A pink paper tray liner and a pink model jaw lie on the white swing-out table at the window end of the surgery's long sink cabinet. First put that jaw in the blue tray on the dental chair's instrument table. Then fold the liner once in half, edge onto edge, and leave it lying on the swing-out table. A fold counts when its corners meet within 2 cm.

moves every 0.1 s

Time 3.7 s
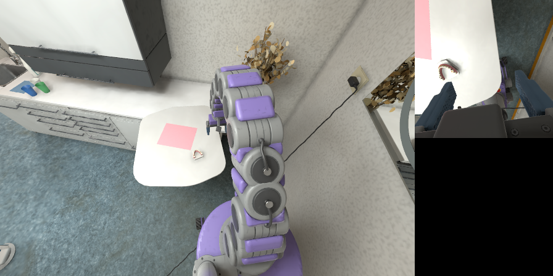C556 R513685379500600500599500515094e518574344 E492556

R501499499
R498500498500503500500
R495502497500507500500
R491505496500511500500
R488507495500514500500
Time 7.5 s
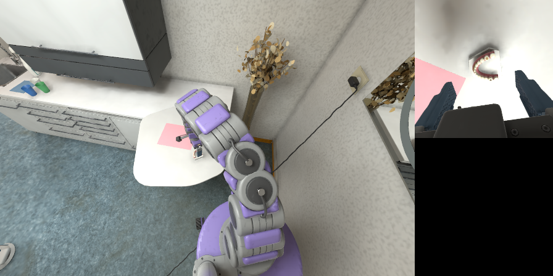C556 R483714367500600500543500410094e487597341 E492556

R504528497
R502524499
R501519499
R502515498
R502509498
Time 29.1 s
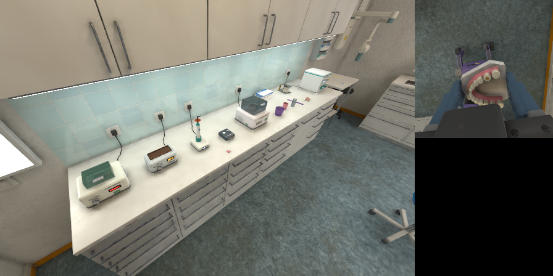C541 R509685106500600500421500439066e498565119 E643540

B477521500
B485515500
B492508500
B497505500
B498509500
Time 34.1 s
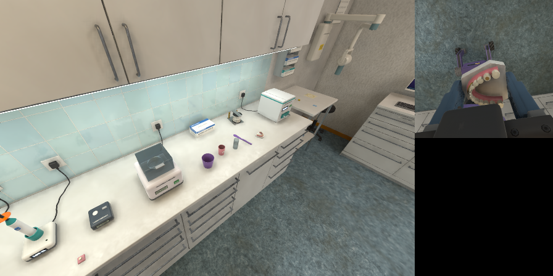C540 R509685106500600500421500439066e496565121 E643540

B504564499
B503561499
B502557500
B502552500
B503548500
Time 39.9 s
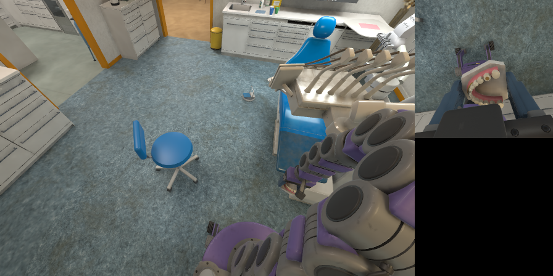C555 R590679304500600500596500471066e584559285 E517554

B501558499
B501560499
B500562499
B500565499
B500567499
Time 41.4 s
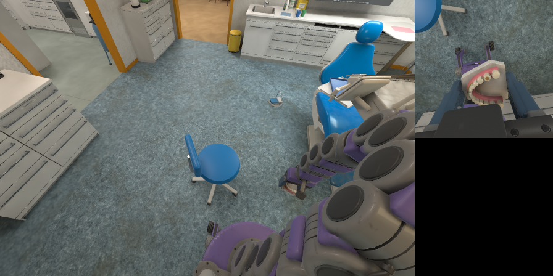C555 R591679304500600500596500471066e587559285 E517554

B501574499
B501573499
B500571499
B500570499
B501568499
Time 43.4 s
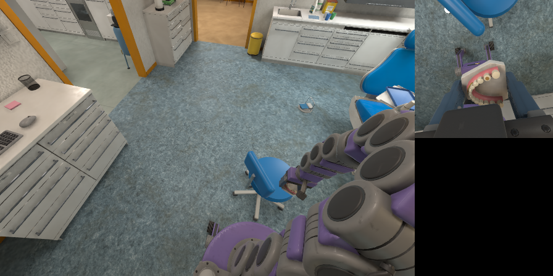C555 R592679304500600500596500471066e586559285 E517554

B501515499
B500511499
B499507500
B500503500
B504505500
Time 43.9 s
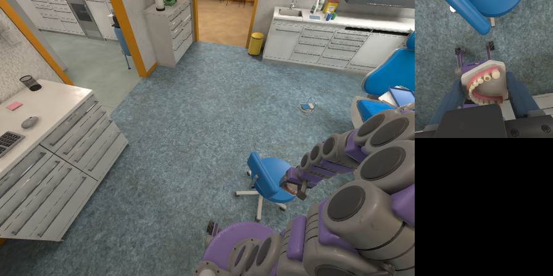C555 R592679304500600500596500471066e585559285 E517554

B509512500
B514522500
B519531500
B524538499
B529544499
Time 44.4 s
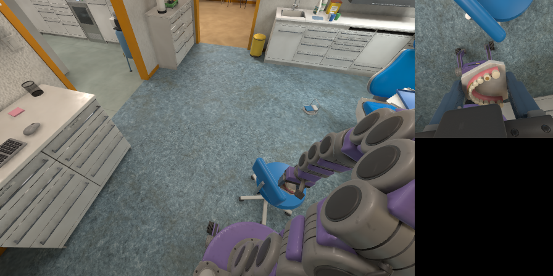C555 R589679305500600500596500471066e582559285 E517554

B532549499
B534552500
B536554500
B537555499
B537556499
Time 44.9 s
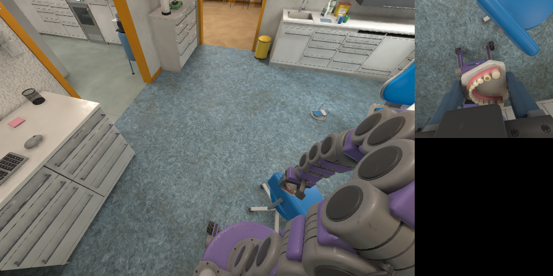C555 R590679304500600500596500471066e584559283 E517554

B536554499
B534552499
B531547500
B527542500
B523535500
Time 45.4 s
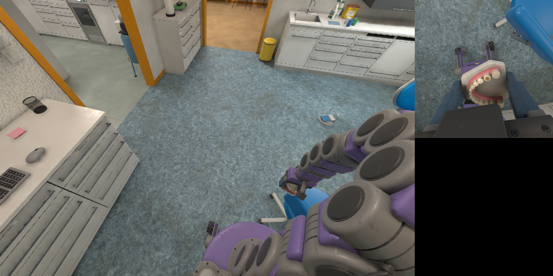C555 R591679303500600500596500471066e586559283 E517554

B518527500
B513519500
B507511499
B504504499
B508502500
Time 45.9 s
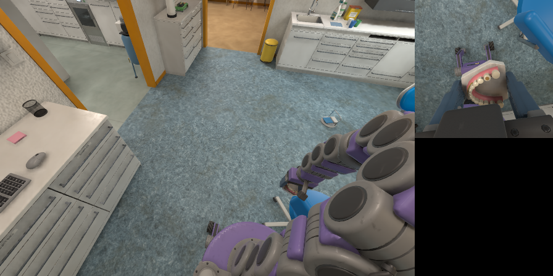C555 R593679303500600500596500471066e587559284 E517554

B517503499
B527506498
B536509498
B545511498
B552512497
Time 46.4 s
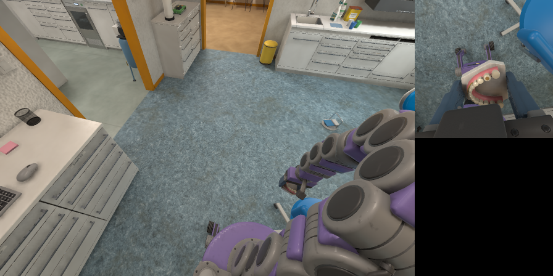C555 R591679305500600500596500471066e583560284 E517554

B558513496
B562514496
B565514497
B566515497
B566515496
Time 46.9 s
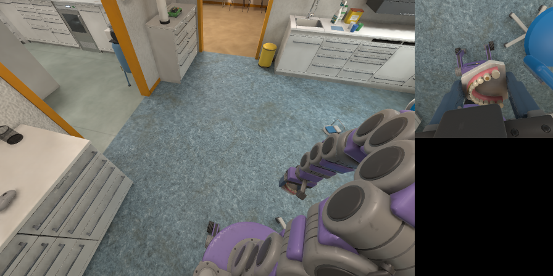C555 R591679304500600500596500471066e583559282 E517554

B564514496
B560513496
B556513497
B550512497
B542510497
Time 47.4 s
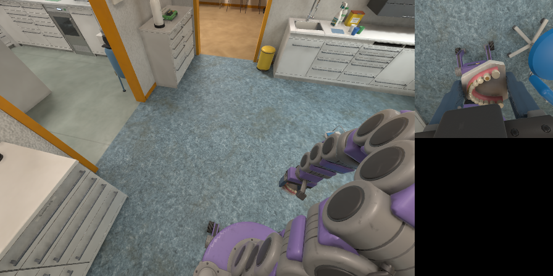C555 R591679303500600500596500471066e584559282 E517554

B534508498
B525505499
B515503499
B507501499
B505501498
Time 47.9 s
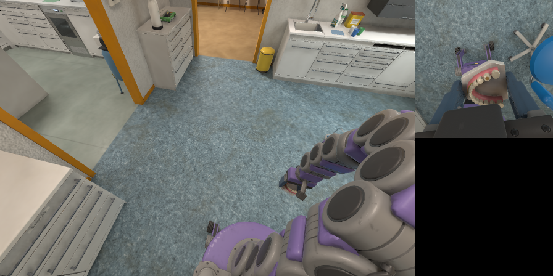C555 R591679304500600500596500471066e584559285 E517554

B509502496
B516502492
B523503488
B530504485
B537505483
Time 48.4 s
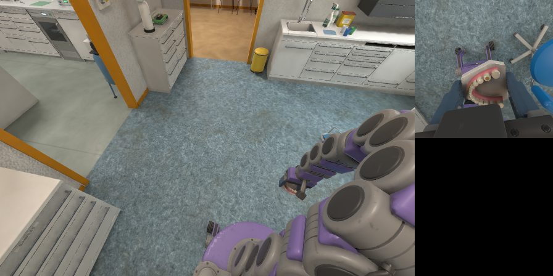C555 R591679304500600500596500471066e583559284 E517554

B543505480
B549505477
B554505475
B558506473
B561507471
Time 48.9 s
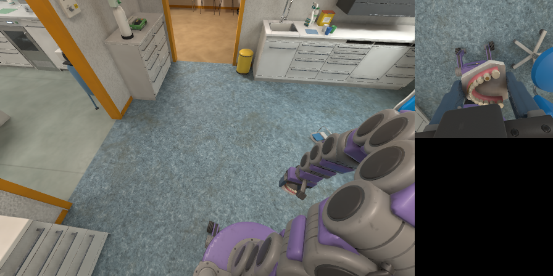C555 R591679304500600500596500471066e583559283 E517554

B565507469
B568507468
B569507467
B571507466
B572507466
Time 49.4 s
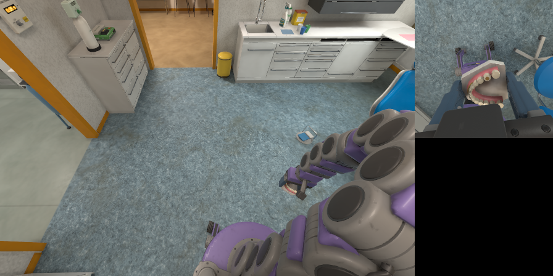C555 R591679304500600500596500471066e583559282 E517554

B572508466
B570508467
B569507467
B568507468
B565507469
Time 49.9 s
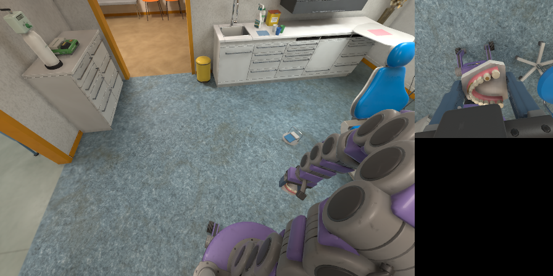C555 R591679304500600500596500471066e583559282 E517554

B562506471
B558506473
B553506475
B548506477
B542505480
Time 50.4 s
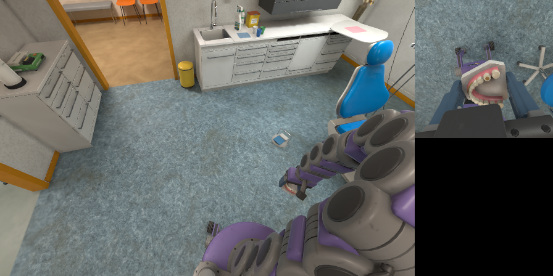C555 R591679304500600500596500471066e583559283 E517554

B537504483
B531503485
B524503488
B517502492
B510501495
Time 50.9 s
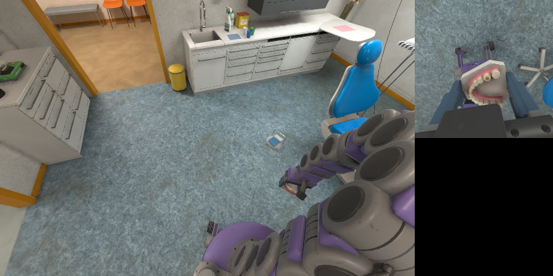C555 R591679304500600500596500471066e584559284 E517554

B504501498
B503501498
B506501496
B511502492
B516502489
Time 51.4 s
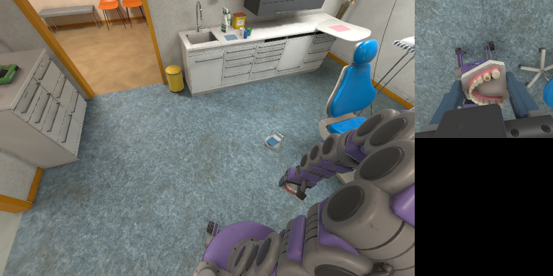C555 R591679304500600500596500471066e583559285 E517554

B521503486
B526503483
B530504480
B534504477
B538505474
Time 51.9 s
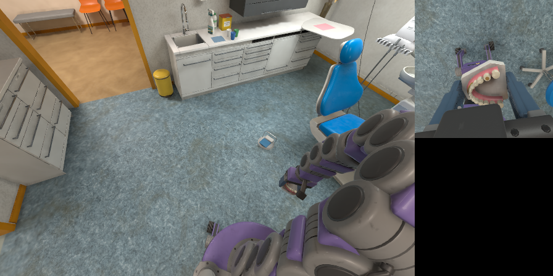C555 R591679304500600500596500471066e583559284 E517554

B542505471
B546506469
B550506467
B553506464
B556506462
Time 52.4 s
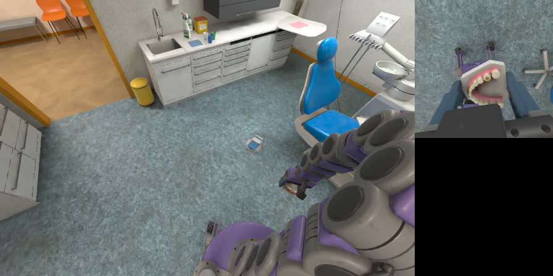C555 R591679304500600500596500471066e583559283 E517554

B559507460
B562507459
B565507457
B567507455
B568508454
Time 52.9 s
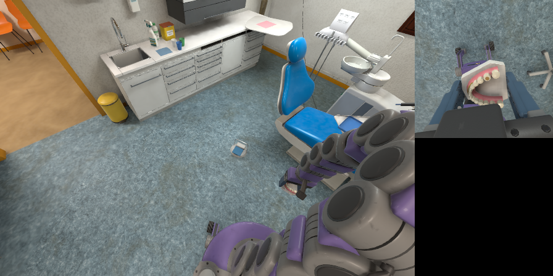C555 R591679304500600500596500471066e583559282 E517554

B570508453
B572508452
B573507451
B574507450
B574507450
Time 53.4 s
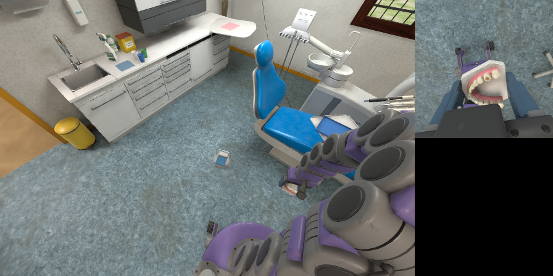C555 R591679304500600500596500471066e583559282 E517554

B574508450
B574508450
B574508451
B573508451
B572508451
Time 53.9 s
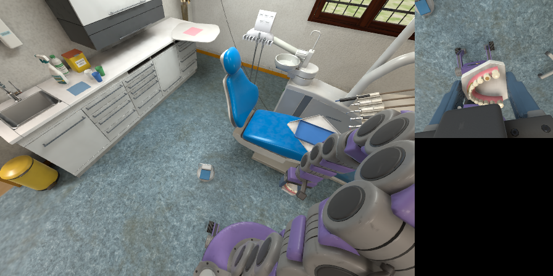C555 R591679304500600500596500471066e583559282 E517554

B570507452
B569507454
B567507455
B565507456
B563507458
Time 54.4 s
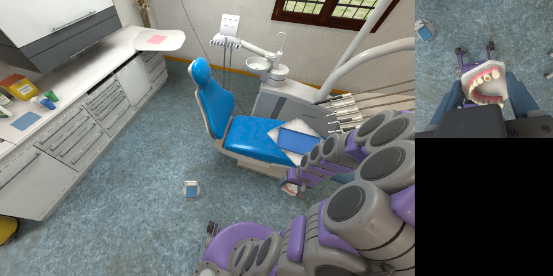C555 R591679304500600500596500471066e583559282 E517554

B560507460
B557507462
B554506464
B551506466
B547505468
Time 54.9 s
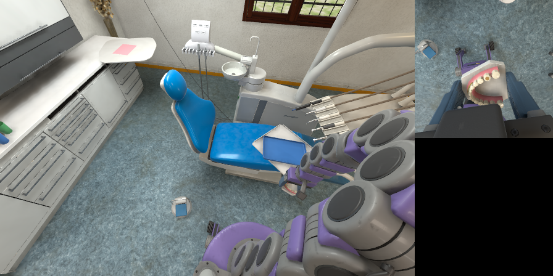C555 R591679304500600500596500471066e583559283 E517554

B543505470
B539505473
B535505476
B531504479
B527503482
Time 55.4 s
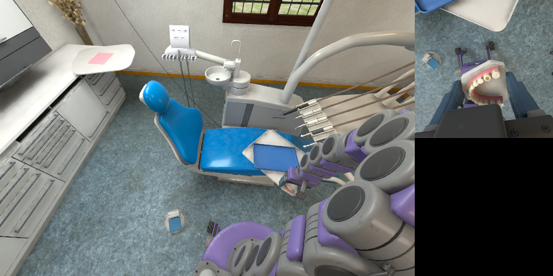C555 R591679304500600500596500471066e583559284 E517554

B522503485
B518503488
B513502492
B508501495
B504500497
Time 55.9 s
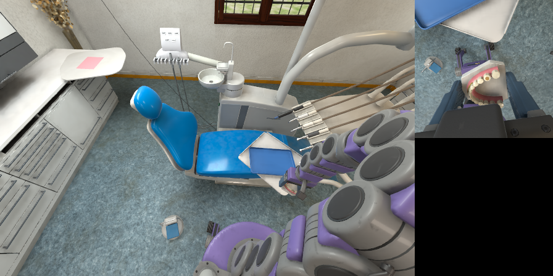C555 R591679304500600500596500471066e584559285 E517554

hold
hold
hold
hold
R496504512500498500500
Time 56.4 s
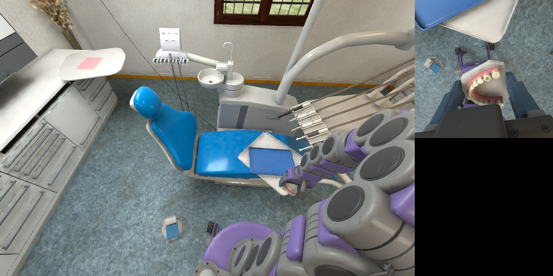C555 R591679305500600500596500471066e584559286 E517554

R493510526500496500500
R490516539500494500500
R488519544501493500500
R487519547501493499500
R487519547501493499500
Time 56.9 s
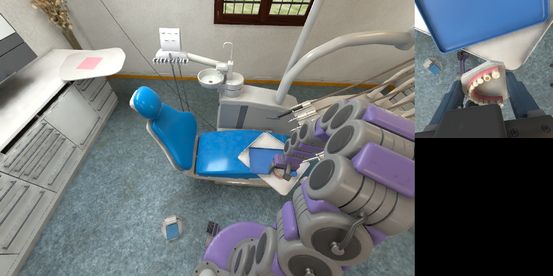C555 R585689327500600499598500483066e580569304 E517554

R487519546501493500500
R487518543501493500500
R490514536501494500500
R493510525501496500500
R497504512
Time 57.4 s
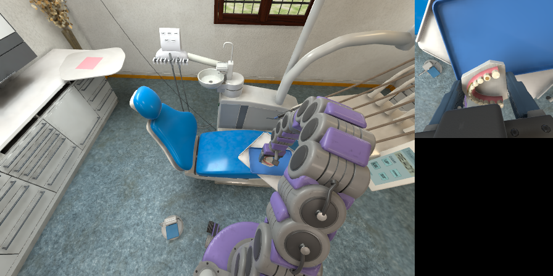C555 R581698347500600500600500493066e576581320 E517554

hold
hold
R500498498500499500500
R500499499
R501500500
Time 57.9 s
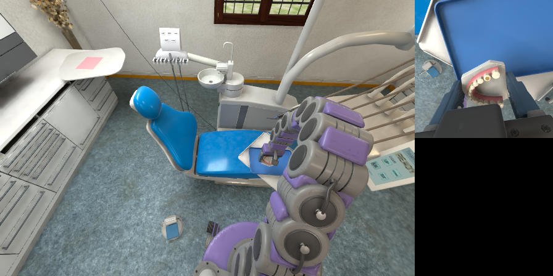C555 R580698347500600500600500494066e575581321 E517554

R507504509
R513511519
R516521523
R514528521
R508531513
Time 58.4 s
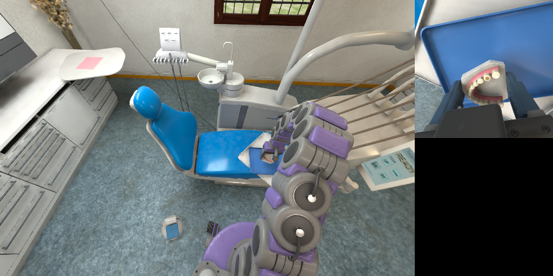C555 R587709357499600499600501493066e579592328 E517554

R503531503
R500523500501500499500
R500514500
R499510499
R500508499
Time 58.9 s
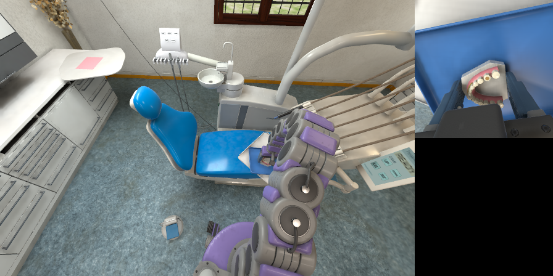C555 R587720357500600500600500493066e580603332 E517554

hold
R500504500
hold
hold
R500501500501500499510
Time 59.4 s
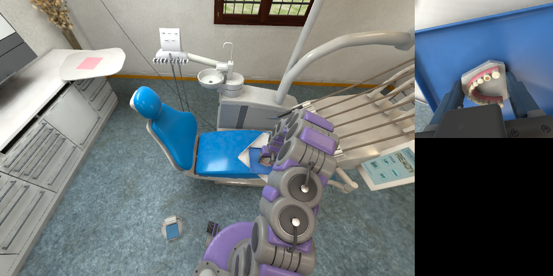C555 R587720357499600499600501493066e580604332 E517554

R500499500501500499516
R500498500
hold
hold
R500496499
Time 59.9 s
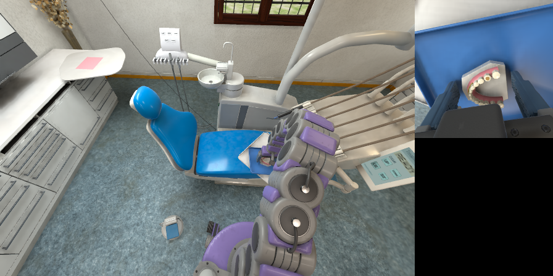C555 R587720357500600500600500493082e580603332 E517554

R500485499
R500471498
R499460494
R499455488
R498458475
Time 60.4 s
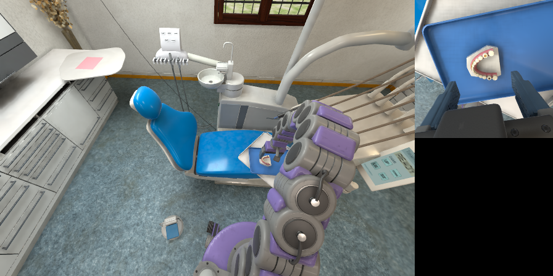C555 R587702353500600501600500493082e579589326 E517554

R498466463
R497473455
R498476454499501501500
R500479452499502501500
R504480451499504501500
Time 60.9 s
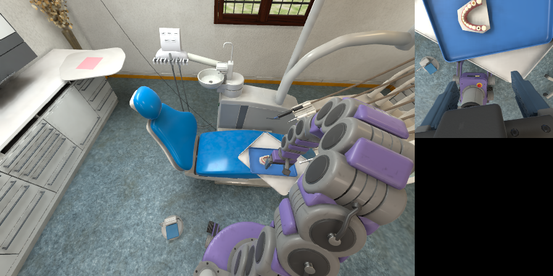C555 R586689330501600501600499491082e580572308 E517554

R509482451499507501500
R512485451499509501500
R513485452499510500500
R513486455499510500500
R511489463499508501500
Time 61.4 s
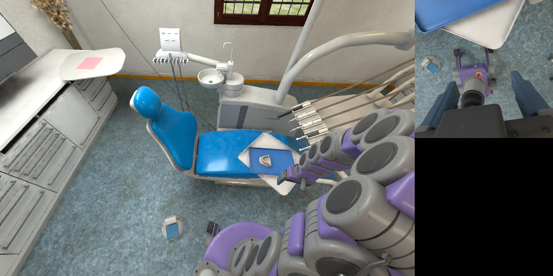C555 R593681305500600501597500475082e585562288 E517554

R508492473499506501500
R504496486
R500498495499501500500
hold
hold
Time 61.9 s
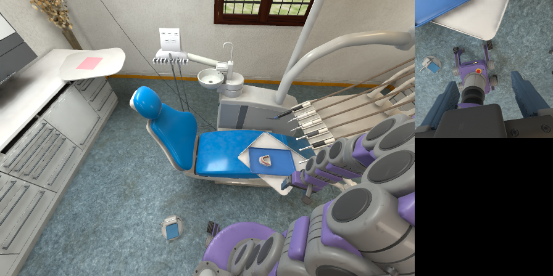C555 R594680300500600500596500471082e587560283 E517554

hold
B495503501
B487508502
B477515504
B468520505
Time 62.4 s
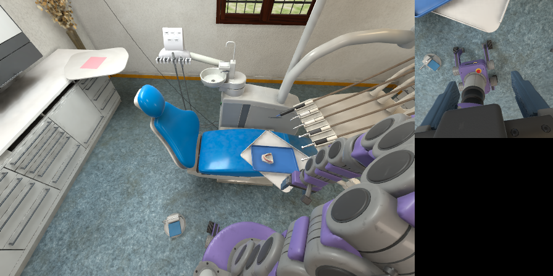C555 R593680300499600500596501471082e585560284 E517554

B460525506
B453529508
B448531509
B445533509
B444534509
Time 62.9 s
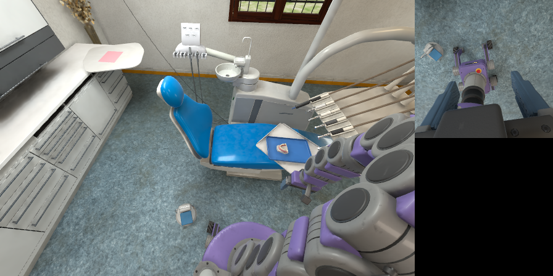C555 R594680300500600500596500471082e588560285 E517554

B444533509
B447532508
B451530508
B456526507
B463522506
